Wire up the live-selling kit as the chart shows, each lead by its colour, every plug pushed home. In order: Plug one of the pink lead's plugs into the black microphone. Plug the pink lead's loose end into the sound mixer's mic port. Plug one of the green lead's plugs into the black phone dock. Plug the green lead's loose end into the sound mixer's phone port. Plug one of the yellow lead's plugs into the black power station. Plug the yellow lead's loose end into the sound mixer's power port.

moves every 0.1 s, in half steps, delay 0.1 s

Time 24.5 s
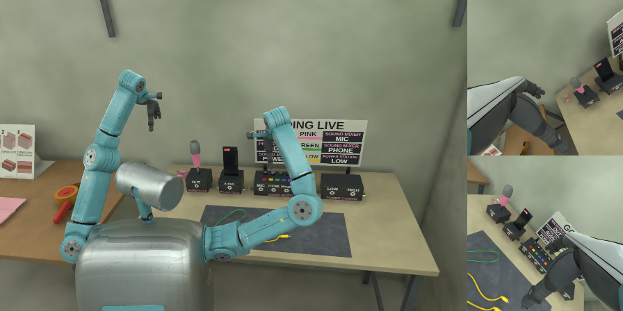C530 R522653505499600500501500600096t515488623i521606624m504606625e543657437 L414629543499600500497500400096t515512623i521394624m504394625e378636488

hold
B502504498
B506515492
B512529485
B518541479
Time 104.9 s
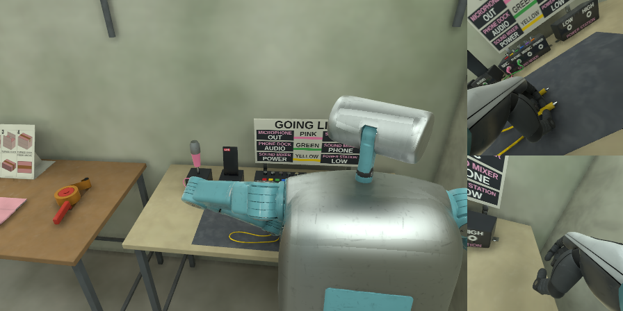C530 R652712502489594533569483570011t517529606i517566608m506543574e679694410 L536741490517599501495502400000t518464605i519444607m506456570e459664470

L503470502498498499500t501486492i503513491m500500497
L513456510498488493500
L531448519497476488500m500500497
L559450535495460481500e548510542
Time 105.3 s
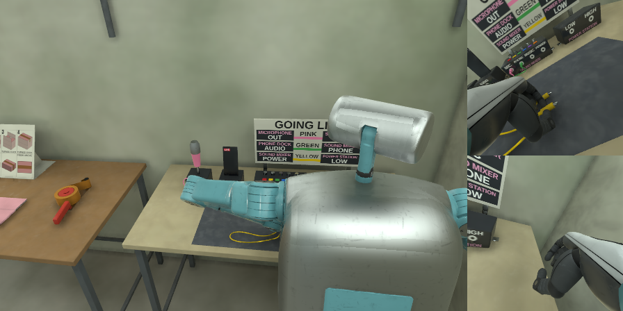C530 R652712501489594533569483570011t517529606i517566608m506543574e679694410 L537735490519598501499501400000t518465606i519445608m506456567e459662470

L581460549489446474500m500500497e576524555
L592476555483434467500e588536552
L594488554479428461500e591544539
L596496556474428462500e594542532
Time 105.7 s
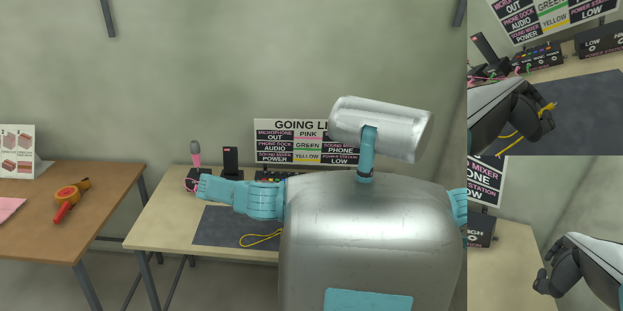C530 R652712502489594533569483570011t517529606i517566608m506543574e678694410 L553727500536593503534490407000t518464606i519445608m506456563e472666480

L598500560468430466500e597536524
L599502561464434468500e601530519
L599500561460436470500e603524516
L595502560453436472500e607516514
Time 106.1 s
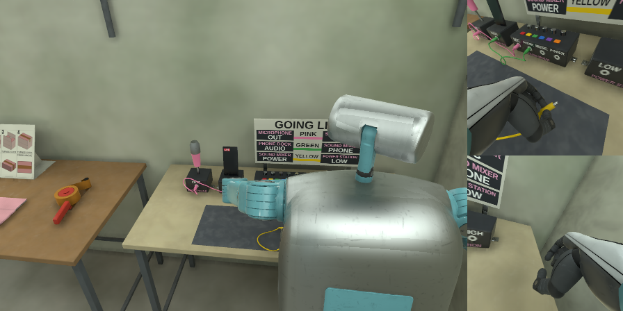C530 R652711502490594533569483570011t517529606i517566608m506543574e678694410 L573726513556583507569459440000t518464606i519445608m506456563e492674485

L591506559451442475500
L570512546468464483500
L544518531488486493500
L521518521
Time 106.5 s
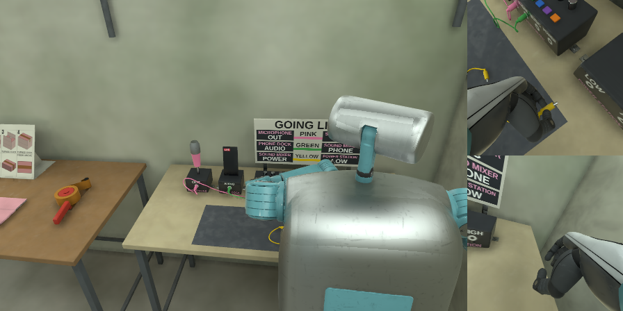C530 R652712502490594533569483570011t517529606i517566608m506543574e678694410 L592727524567574506574435485000t518464606i519445608m506456563e514676487

L510514513
L504508505
hold
L499500502
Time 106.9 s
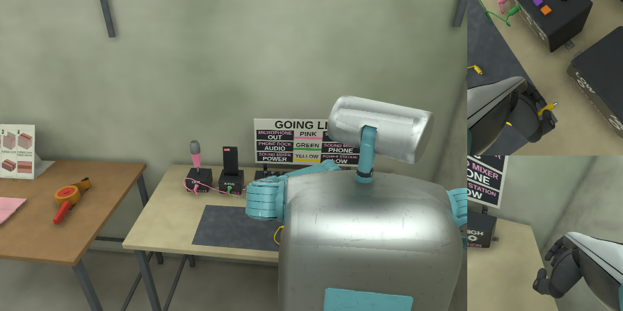C530 R652712502489594533569483570011t517529606i517566608m506543574e678694410 L595730527567574506574434487000t518464606i519445608m506456563e519676486

hold
hold
L501504521500496500500
L506508542501494498500
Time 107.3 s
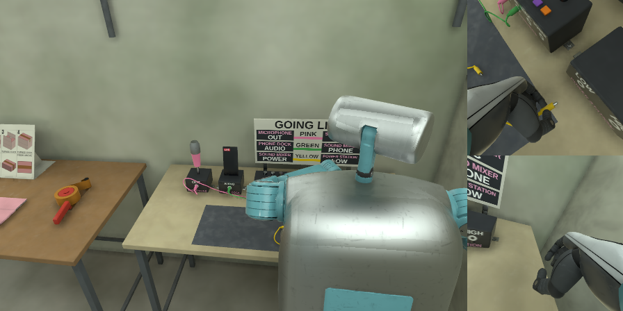C530 R652712502489594533569483570011t517529606i517566608m506543574e679694410 L595730528567574506574434486000t518464606i519445608m506456563e518676486

L508508552501492498500
L507506550503494500500
L505504539502496501500
L502502527
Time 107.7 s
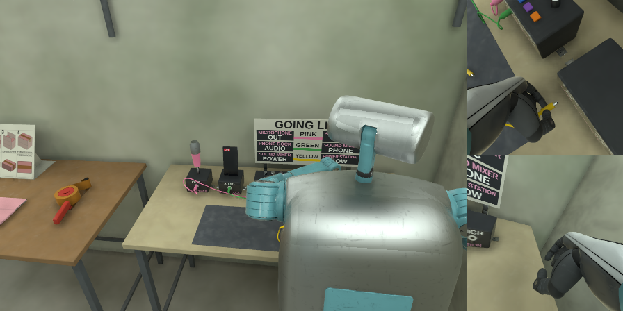C530 R652712502490594533569483570011t517529606i517566608m506543574e679694410 L596732537567574509574434489000t518464606i519445608m506456563e525674487

L502500517
L501498511
L503498510
L501500511
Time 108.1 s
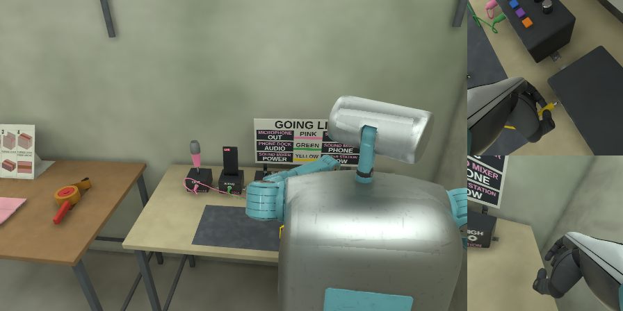C530 R652712502489594533569483570011t517529606i517566608m506543574e678694410 L597732541567574510575434490000t518464606i519445608m506456563e529672487

L501500511
L501500511
hold
L501498506
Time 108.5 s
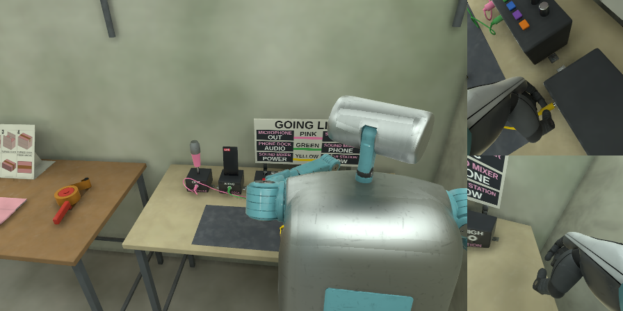C530 R652712501489594533569483570011t517529606i517566608m506543574e678694410 L597732543566574510575434490000t517464606i519444608m506456563e531671487

hold
hold
L501498506
L503496510e506484505
L505494514e510480507
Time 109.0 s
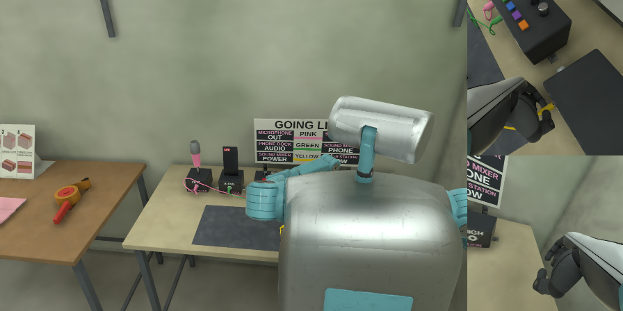C530 R652712501489594533569483570011t517529606i517566608m506543574e679694410 L597732544566574510575434490000t517464606i519444608m506456563e531670487

L503494515e511482506
L503496515e512486504
L502496517e513484503
L502496517e514484501
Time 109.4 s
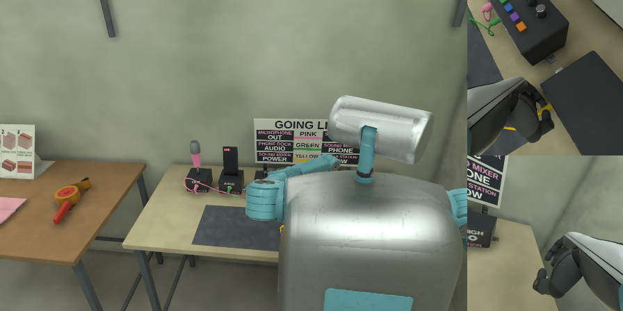C530 R652712501489594533569483570011t517529606i517566608m506543574e679694410 L598732545566574510575434490000t517464605i519444608m506456563e533667488

L503496520t504487494i503515491m500499500e517482501
hold
L501494516
hold
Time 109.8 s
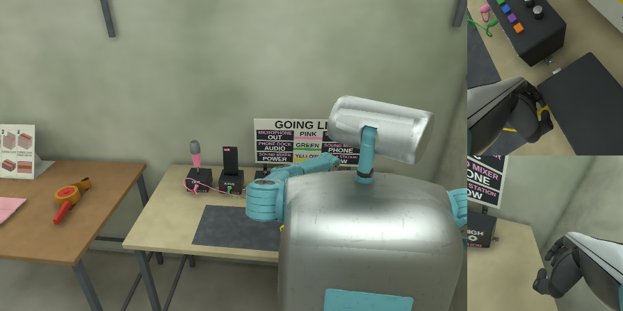C530 R652711501490594533569483570011t517529606i517566608m506543574e679694410 L598732546566574510575434490000t515464605i519444608m506455563e535665488

hold
L501496511t503494497i502508495
L501496508t500500499i500501500
L501496506t500501500i500499500
L498496496t500502500i500499500
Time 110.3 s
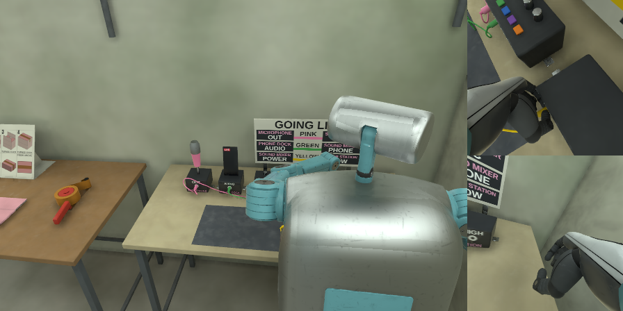C530 R652712501489594533569483570011t517529606i517566608m506543574e678694410 L598732547566574511575434490001t515464605i519443609m506455563e535665488

L487484487t500502500i500498499e460498512
L472474481500502500500t500503500i499498499e435496519
L448470473500506500500t501505501i498494499m500501504
L428474460500512500500t502504501m500500506
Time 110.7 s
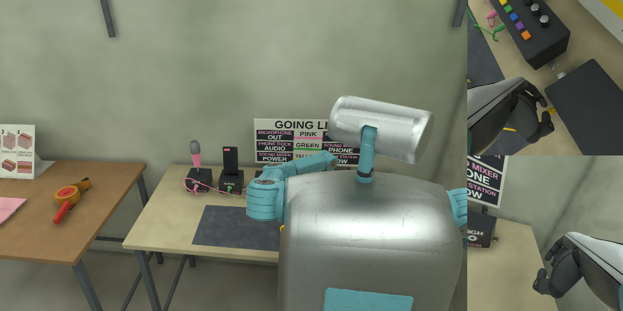C530 R652712502489594533569483570011t517529606i517566608m506543574e679694410 L595729545567574511575434489003t515466605i519441608m506455563e527665491

L410484449502520501500m500500506
L399494441504528505500i500499500m500500506
L397500434514536518500t501500500m500501505
L398500432525542529500m500501504e399482483
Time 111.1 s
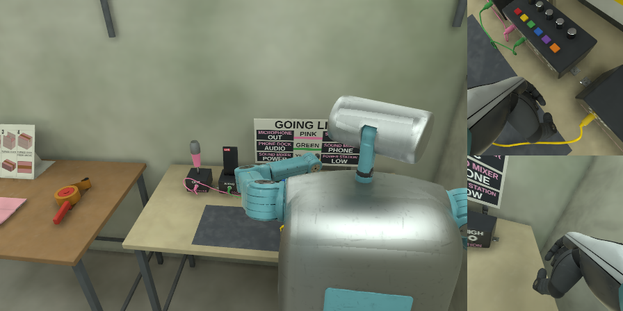C530 R652712502489594533569483570011t517529606i517566608m506543574e679694410 L575725534565576503574437475010t517470606i518435608m506456571e502666491

L401500432532544537500e412474483
L401500432531544541500
L401500432526542545500m500500501
L403502433524538548500
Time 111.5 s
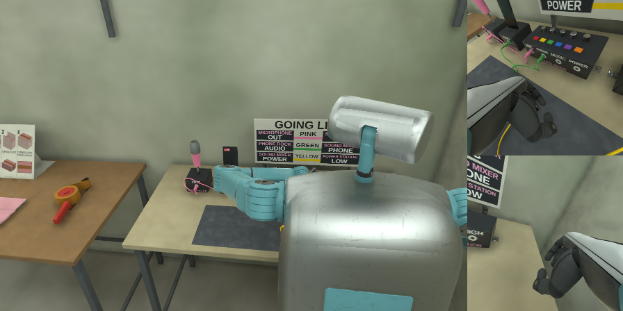C530 R652712501489594533569483570011t517529606i517566608m506543574e679694410 L554725519544590504574467441009t517470606i518435608m506457574e483662487

L409510438521534549500
L421522445518532546500e479498489
L450536464510522530500
L479544484503512512500
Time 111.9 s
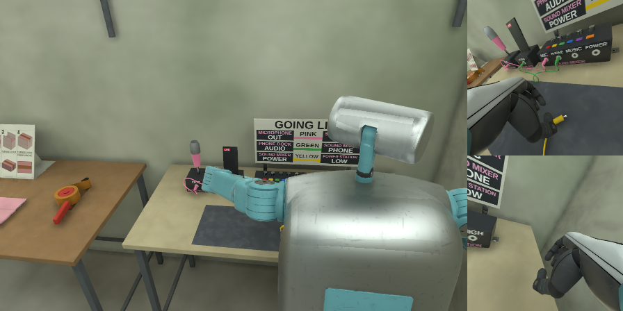C530 R652712501489594533569483570011t517529606i517566608m506543574e679694410 L536728507515598511562499422009t517470606i518435608m506457574e474661484

L495538496500506503500
L500524500
L500512500
hold
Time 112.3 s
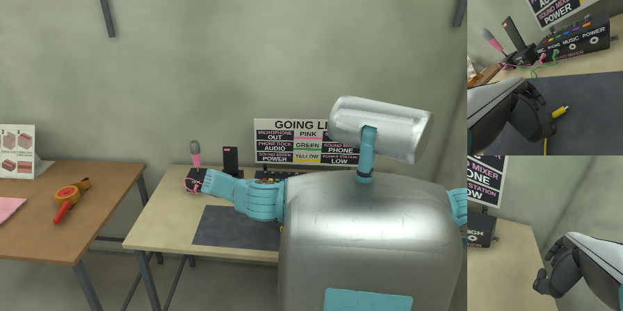C530 R652712502489594533569483570011t517529606i517566608m506543574e679694410 L534735506513599511559501419009t517470606i518435608m506457574e474664482

hold
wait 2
L508506499500502500500
L514512498500506500500
L516514502500506500500
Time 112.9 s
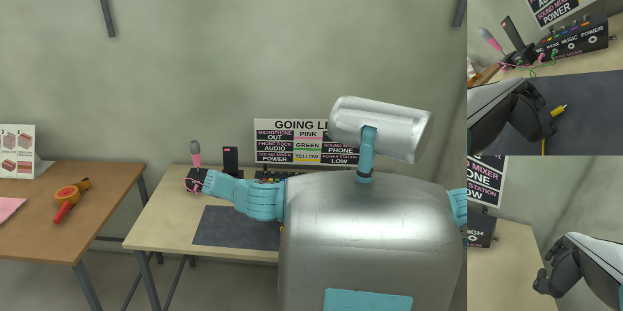C530 R652712501489594533569483570011t517529606i517566608m506543574e679694410 L535736506513599511558501419009t517470606i518435608m506457574e475664482

L512514507500506500500
L508514506
L502514501
L500512500
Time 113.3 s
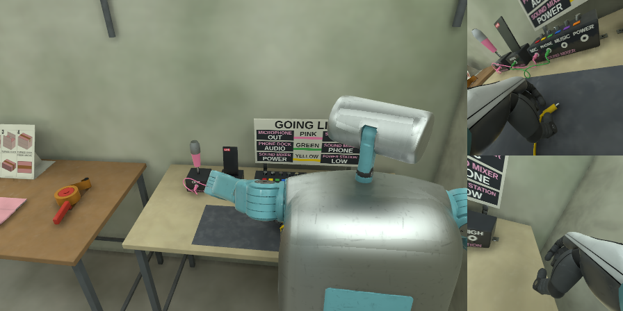C530 R652712502489594533569483570011t517529606i517566608m506543574e678694410 L537739507513599511556501417009t517470606i518435608m506457574e477666483

L500508500
L499506502
Le505496504
L500500500
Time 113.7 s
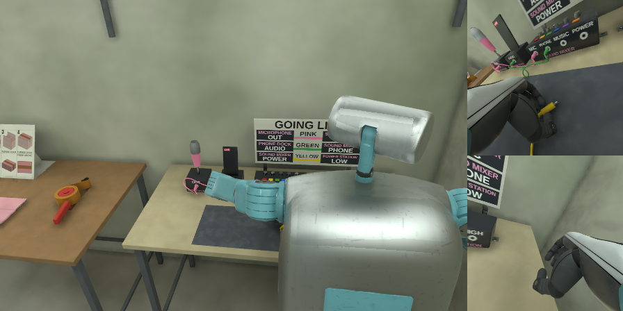C530 R652712502489594533569483570011t517529606i517566608m506543574e679694410 L537741507513599511556501417009t517470606i518435608m506457574e477667483

hold
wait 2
Lt500497500i500503500
Lt500495500i500505500
hold
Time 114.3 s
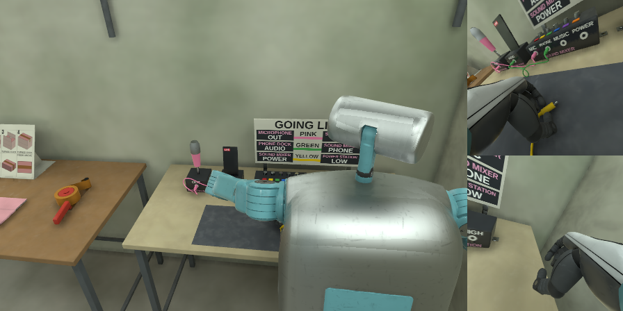C530 R652712502489594533569483570011t517529606i517566608m506543574e679694410 L538741507513599511556501417007t517469606i518437608m506457574e478666483

Li500505500
Li500505500
Lt500499500i500505500
Lt500502500i500501500
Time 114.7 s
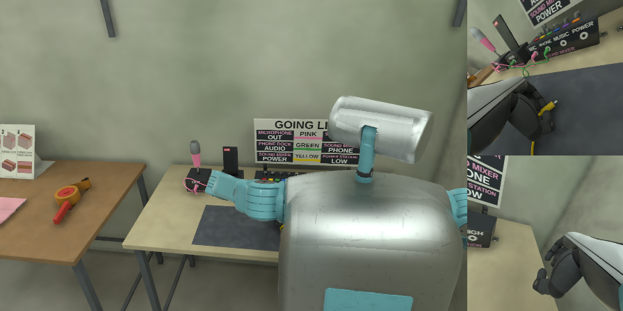C530 R652712502489594533569483570011t517529606i517566608m506543574e679694410 L537741507513599511556501417001t517466606i518442608m507457574e478666483

Lt501496497i501505496m500500498
Lt501490494i502510493m500500497
Lt502486492i503513491m500500497
Li503512493m500500497
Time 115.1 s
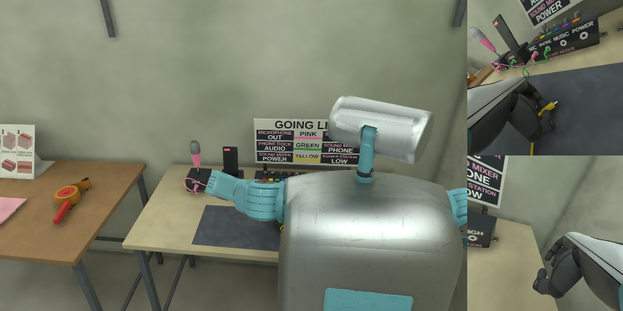C530 R652712502489594533569483570011t517529606i517566608m506543574e679694410 L537741507513599511556501417000t518465605i519444607m507457572e478666483

Lt502486493i503514492m500500497
L500494500t501486493m500500497
L500480500m500500497
L502466504500496497500m500500497
